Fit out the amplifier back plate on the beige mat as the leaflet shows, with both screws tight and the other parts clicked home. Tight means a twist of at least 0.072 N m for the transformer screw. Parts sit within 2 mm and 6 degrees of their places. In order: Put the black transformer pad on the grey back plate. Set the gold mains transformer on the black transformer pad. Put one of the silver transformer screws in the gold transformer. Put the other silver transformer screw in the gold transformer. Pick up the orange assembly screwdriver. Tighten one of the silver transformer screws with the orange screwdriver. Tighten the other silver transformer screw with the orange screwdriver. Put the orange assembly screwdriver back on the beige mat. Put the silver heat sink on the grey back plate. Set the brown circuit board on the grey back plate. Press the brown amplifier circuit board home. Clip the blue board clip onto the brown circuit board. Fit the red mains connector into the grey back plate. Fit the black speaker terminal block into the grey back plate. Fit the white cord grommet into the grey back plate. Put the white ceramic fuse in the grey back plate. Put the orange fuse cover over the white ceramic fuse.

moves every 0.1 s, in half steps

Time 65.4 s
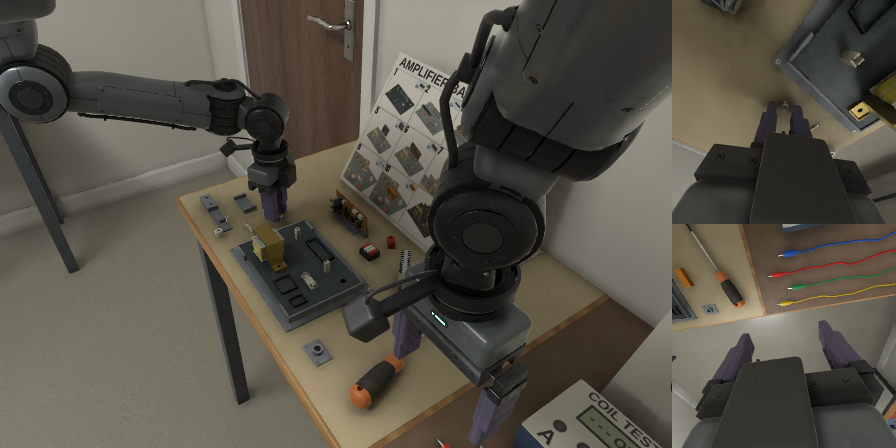C539 R527603313501600501556501417094e520479264 L470654446499600501456501410022e387575426

hold
hold
L500500500500500500497
hold
L500500500500500500497
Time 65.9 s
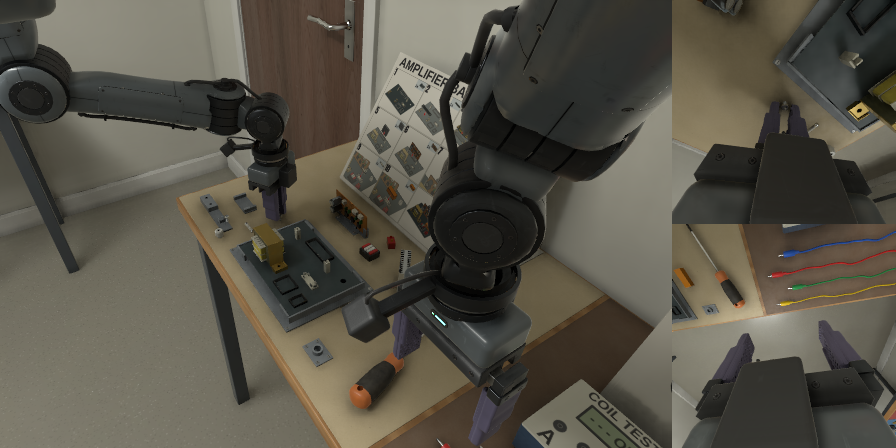C539 R527603313501600501556501417094e520479264 L470654446499600501456501410015e387575426

hold
L500500500500500500497
hold
L500500500500500500497
hold
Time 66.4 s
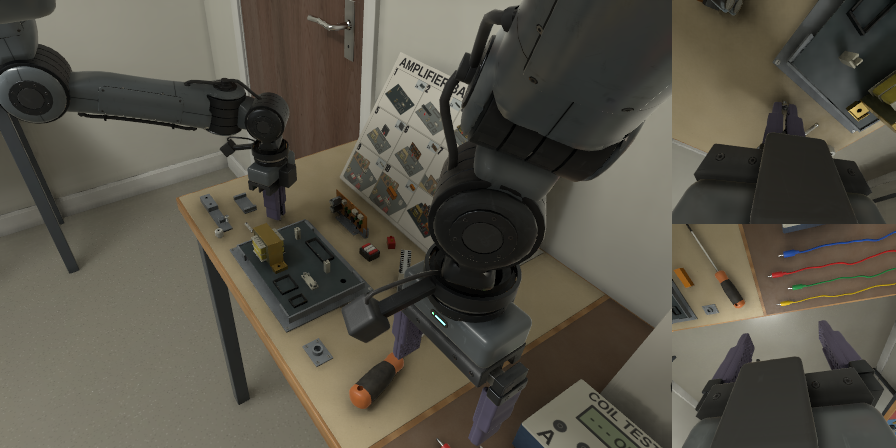C539 R527603313501600501556501417094e520479264 L470654446499600501456501410008e387575426

hold
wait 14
L500490500
L499478498
L496470495
L495466491500502500500
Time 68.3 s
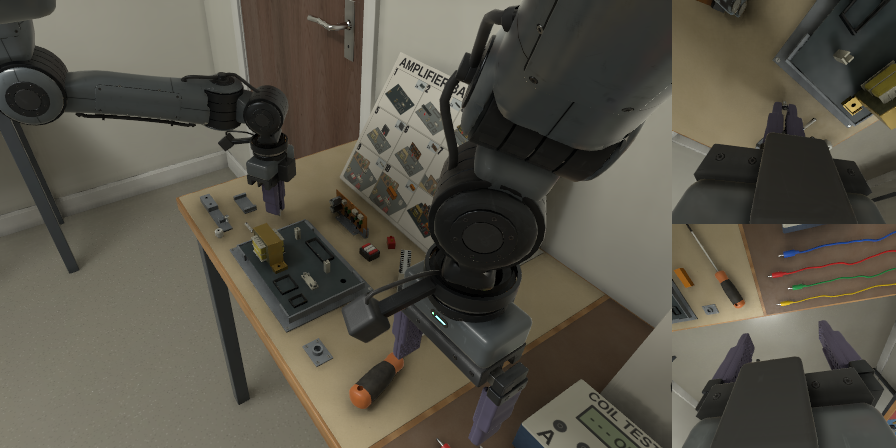C539 R527603313501600501556501417094e520479264 L470651446500600502456501410008e386575424

L492472485500510500500
L492482478500520500500
L489492470500526500500
L488498462500528500500
L487502461500530500500
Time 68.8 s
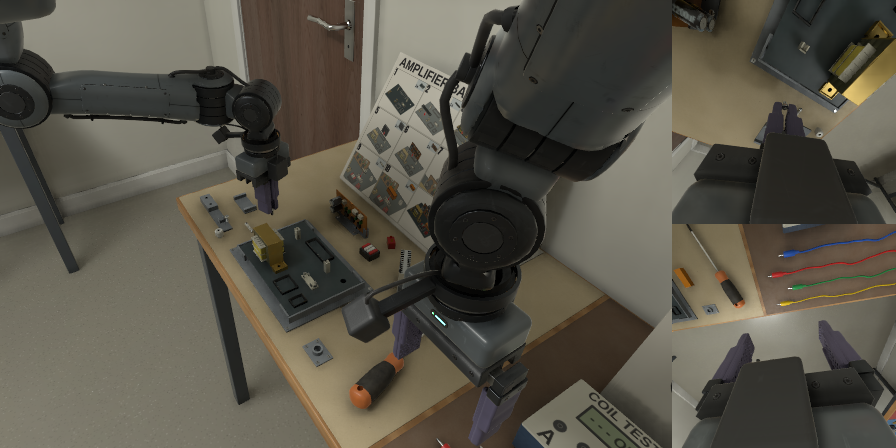C539 R527603313501600501556501417094e520479264 L467645439500600502440502420008e382575422

L484504464500530500500
L485502462500528500500
L488502460498528501500
L491504463498528501500
L492506467500524500500
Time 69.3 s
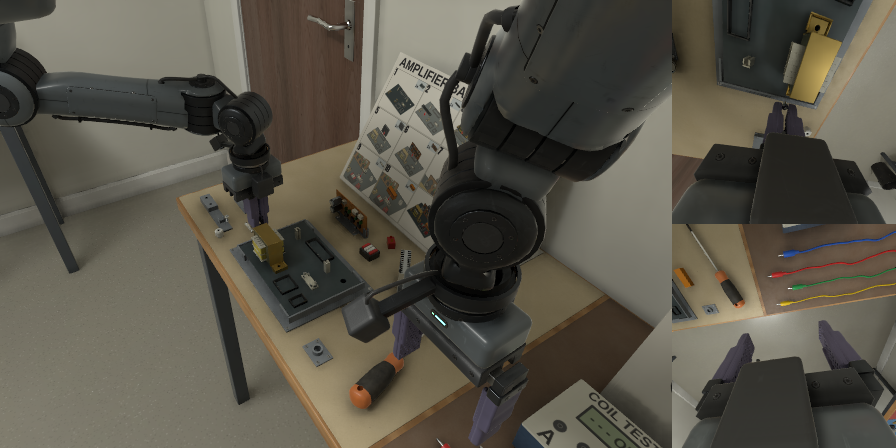C539 R527603313501600501556501417094e520479264 L463646428500600501420501440008e378575423

L498508473
L504508483
L506506492
hold
L500500500
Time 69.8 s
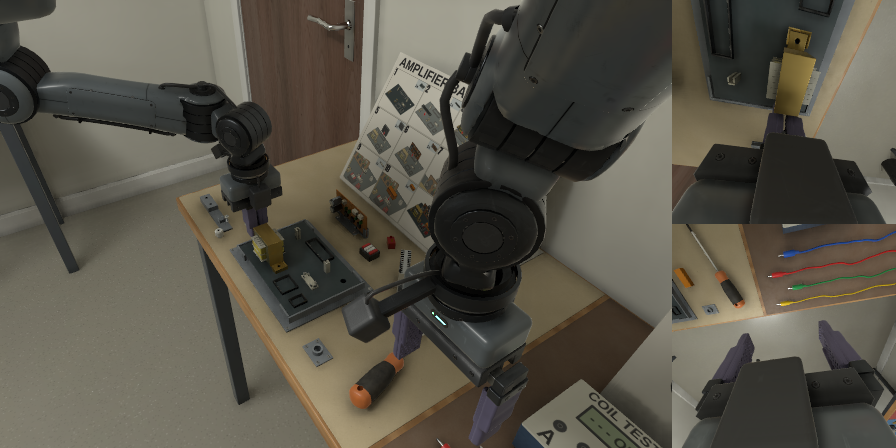C539 R527603313501600501556501417094e520479264 L464648424500600502417501444008e378575425

hold
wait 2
L502502499500502500500
hold
L501502502
hold
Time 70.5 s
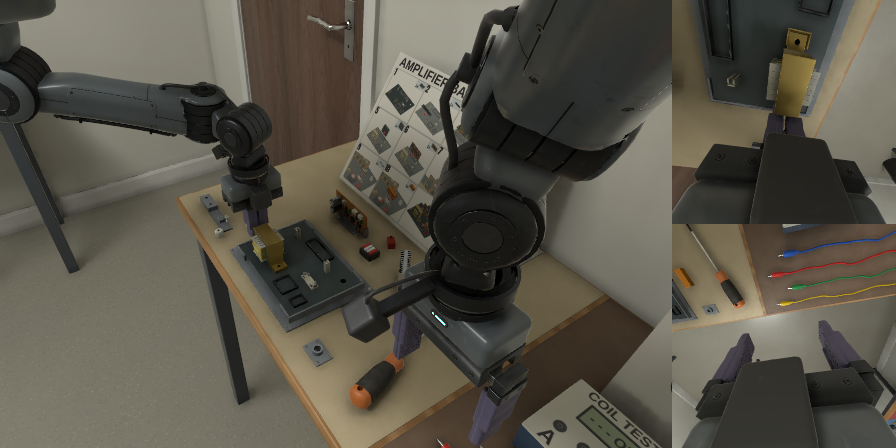C539 R527603313501600501556501417094e520479264 L464648424500600502416501445008e378575425

hold
L500502500
hold
L500502500
hold
L498502501
hold
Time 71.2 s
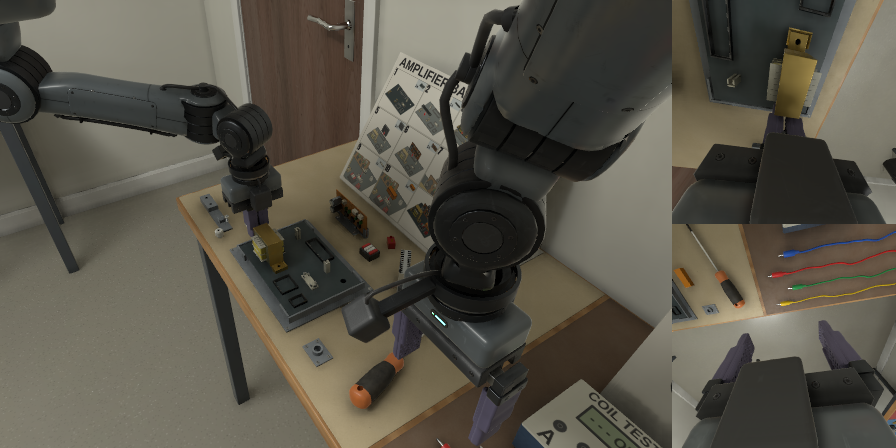C539 R527603313501600501556501417094e520479264 L464649424500600502416501445008e378575425

L500502500
hold
L500504500
hold
hold
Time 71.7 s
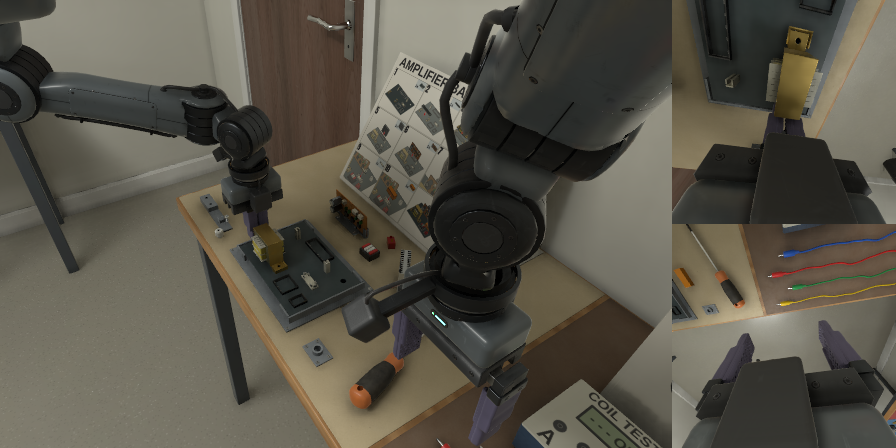C539 R527603313501600501556501417094e520479264 L464649424500600502416501445008e379575426

L502500499
hold
L502500499
hold
L502502499
hold
L500502500
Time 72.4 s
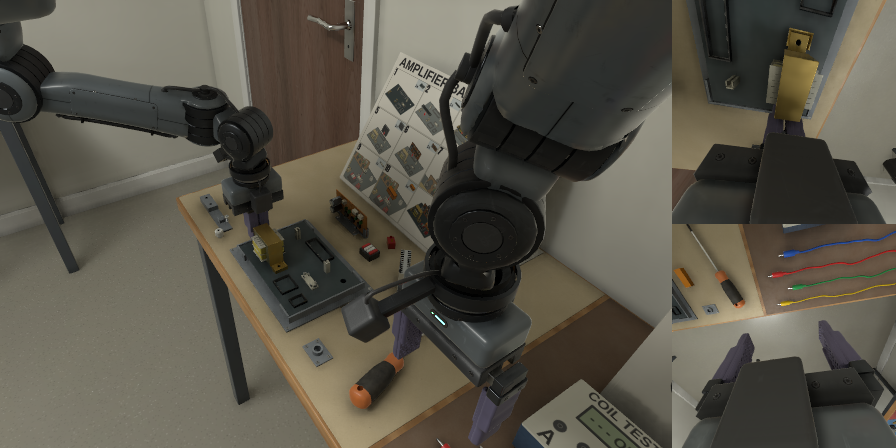C539 R527603313501600501556501417094e520479264 L464650424500600502417501445008e379575426

L500502500
hold
L500502500
hold
hold
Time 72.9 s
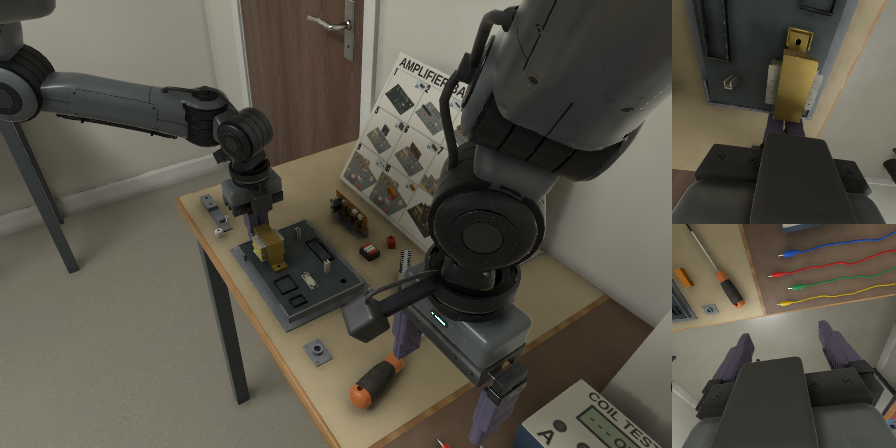C539 R527603313501600501556501417094e520479264 L464650424500600502417501445008e379575426

hold
L500502500
hold
hold
L498502501
hold
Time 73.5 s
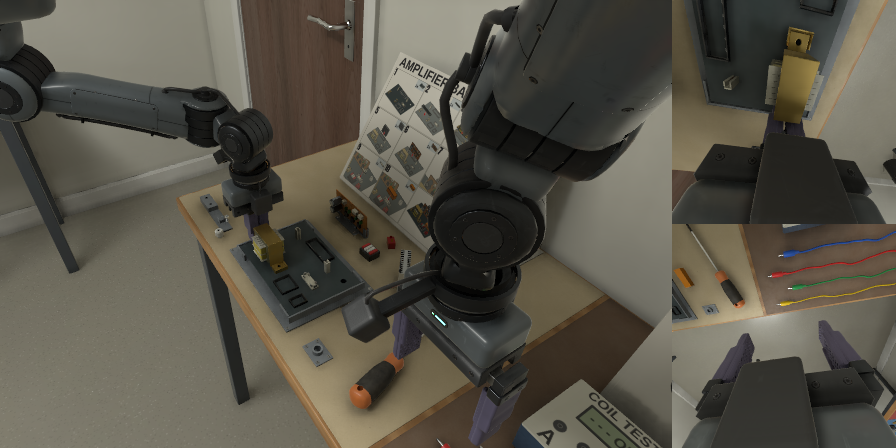C539 R527603313501600501556501417094e520479264 L464651424500600502416501445008e379575426

L500500500
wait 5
L500500500500500500512
L498498501
hold
hold
hold
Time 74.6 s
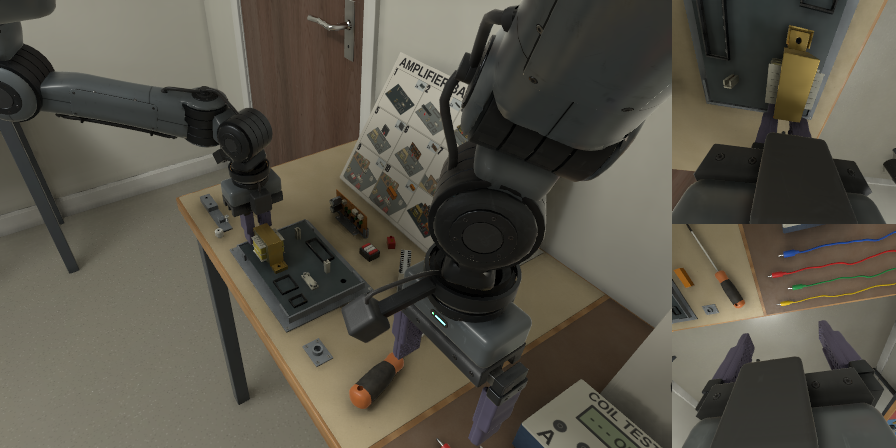C539 R527603313501600501556501417094e520479264 L464651424500600502416501445020e379575426

hold
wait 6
L500488503500500500503
L497476508
L486472518
L476476527500498500500
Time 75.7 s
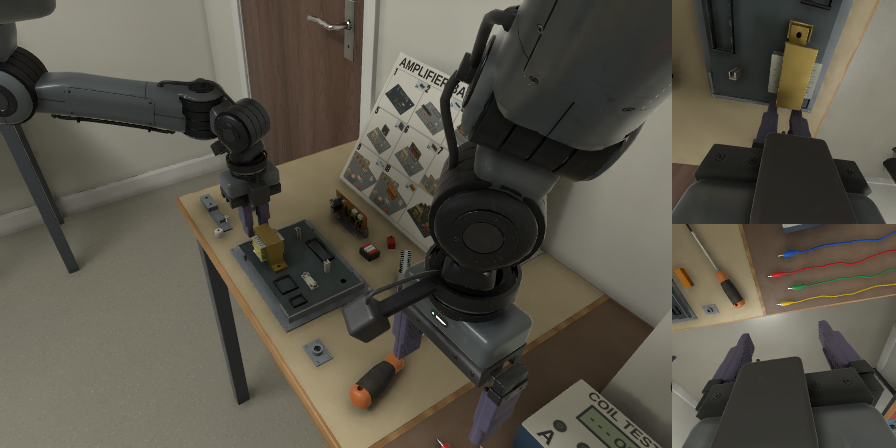C539 R527603313501600501556501417094e520479264 L462646426501600501416501445020e377575423

L476486524500486500503
L482494516500474500500
L488498511501470502500
L489500509501470502500
L489502509500468500500
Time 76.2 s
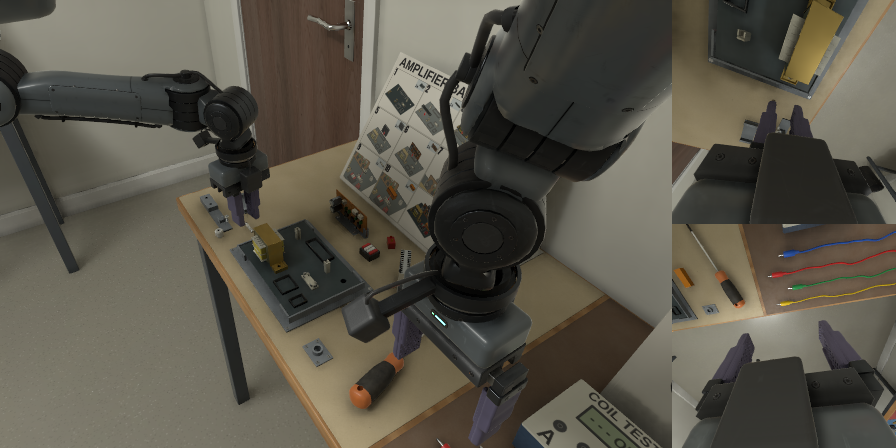C539 R527603313501600501556501417094e520479264 L458644430500600502428501430023e372574420

L488504508500468500500
L488502508500468500500
L487500509500468500500
L487500509500470500500
L489502509500470500500
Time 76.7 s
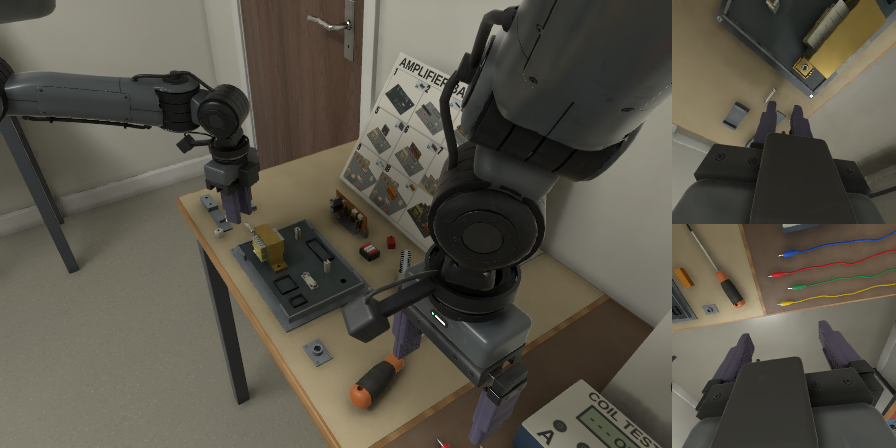C539 R527603313501600501556501417094e520479264 L454645433499600501453501412023e368574418

L488504508500468500500
L488504508502468499500
L490504506502468499500
L490504506500468500500
L490502506500468500500
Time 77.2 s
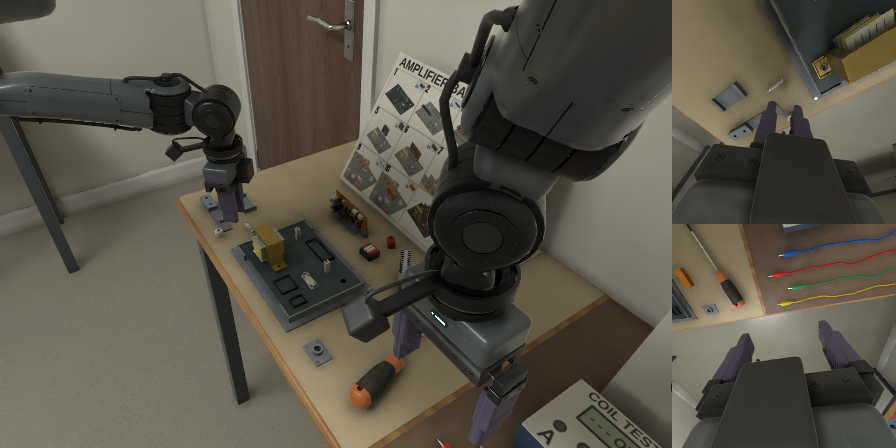C539 R527603313501600501556501417094e520479264 L451646435499600501485501401023e365573416

L488500508500470500500
L488502511501470502500
L488504511501468502500
L488502511500468500500
L488502511500468500500
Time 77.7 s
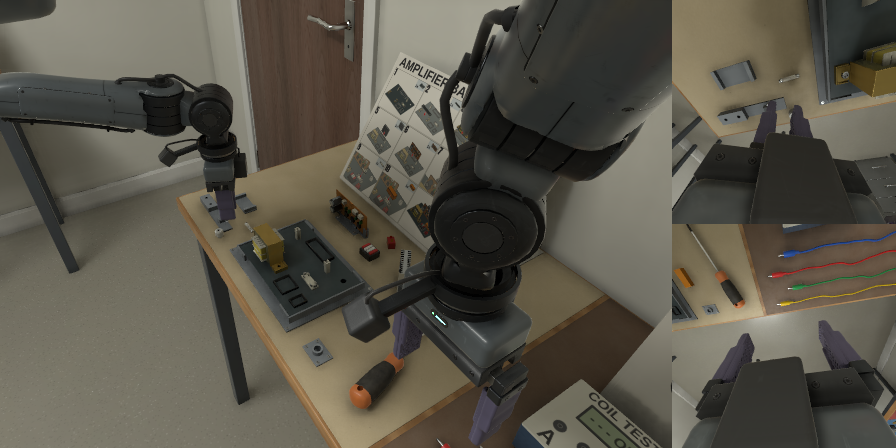C539 R527603313501600501556501417094e520479264 L448646437498600501516502401023e363572414

L489502509500468500500
L489500509500470500500
L487500509500470500500
L487502509500470500500
L490508506500470500500
